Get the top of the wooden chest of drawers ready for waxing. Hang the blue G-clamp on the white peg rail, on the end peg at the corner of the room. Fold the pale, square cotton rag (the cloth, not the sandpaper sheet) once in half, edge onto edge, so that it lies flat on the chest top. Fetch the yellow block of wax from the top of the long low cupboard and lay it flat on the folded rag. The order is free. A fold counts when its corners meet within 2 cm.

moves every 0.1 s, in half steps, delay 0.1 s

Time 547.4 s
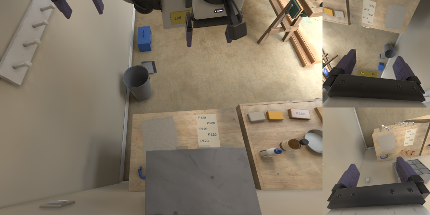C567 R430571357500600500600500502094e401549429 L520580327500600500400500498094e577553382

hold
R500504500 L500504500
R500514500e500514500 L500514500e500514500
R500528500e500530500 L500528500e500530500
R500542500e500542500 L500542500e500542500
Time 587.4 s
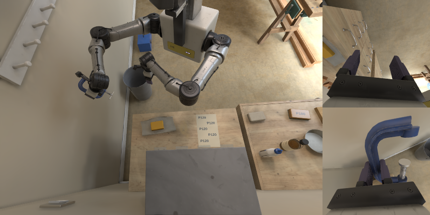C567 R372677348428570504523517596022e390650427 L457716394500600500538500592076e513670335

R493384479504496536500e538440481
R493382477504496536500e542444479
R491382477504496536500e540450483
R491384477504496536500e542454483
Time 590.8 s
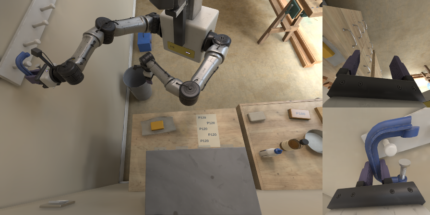C567 R342618338400500498498517598022e406634417 L457716394500600500538500592076e513670335

R460506501
R476512503
R491514505
R497518506
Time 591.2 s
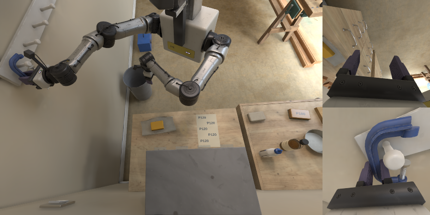C567 R334619338400500498498517598022e406637415 L457716394500600500538500592076e513670335

R499518506
hold
hold
R500504500
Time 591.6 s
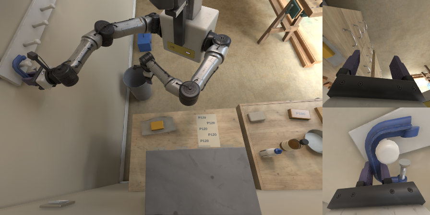C567 R333622339400499498498517599022e403637417 L457716394500600500538500592076e513670335

hold
R500506500498500498527
R500504500
R504502500
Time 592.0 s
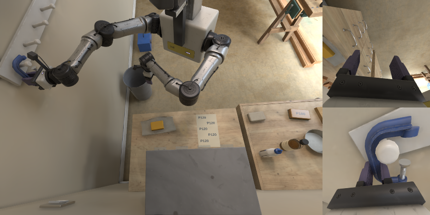C567 R333622339400499498498517598022e403637417 L457716394500600500538500592076e513670335

R522502499e503486508
R546502501
R564502501
R571502502
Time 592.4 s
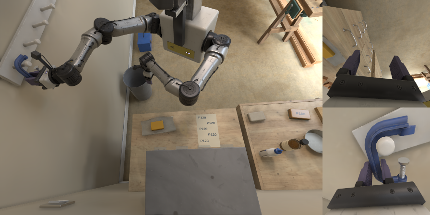C567 R341623339400500498498517598034e403634420 L457716394500600500538500592076e513670335

R571498502
R568500500
R561500501
R546500501
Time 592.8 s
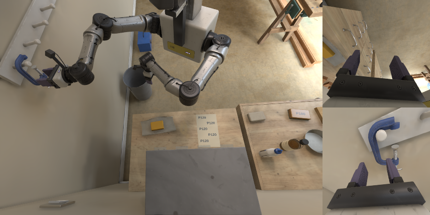C567 R354622340400500498498518598049e403631422 L457716394500600500538500592076e513670335

R526500499
hold
hold
hold
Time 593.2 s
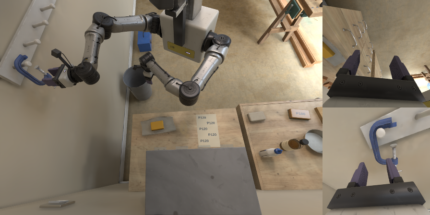C567 R358622340400500498498518598049e404630422 L457716394500600500538500592076e513670335

hold
hold
hold
hold
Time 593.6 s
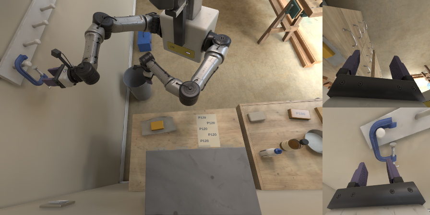C567 R358622340400500498498518598049e404630422 L457716394500600500538500592076e513670335

hold
hold
hold
hold
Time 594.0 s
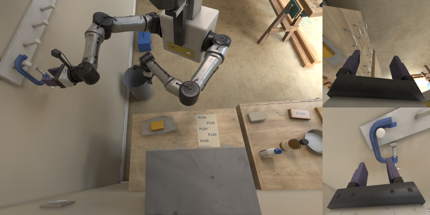C567 R358622340400500498498518598049e404630422 L457716394500600500538500592076e513670335

hold
hold
hold
hold
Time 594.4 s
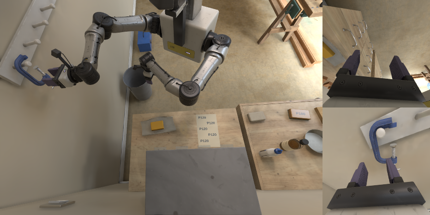C567 R358622340400500498498518598049e404630422 L457716394500600500538500592076e513670335

hold
hold
hold
hold
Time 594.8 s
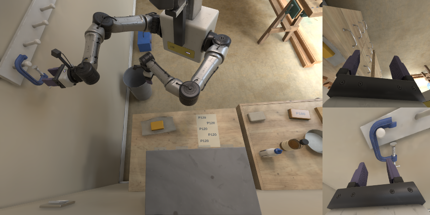C567 R358622340400500498498518598049e404630422 L457716394500600500538500592076e513670335

hold
hold
hold
hold
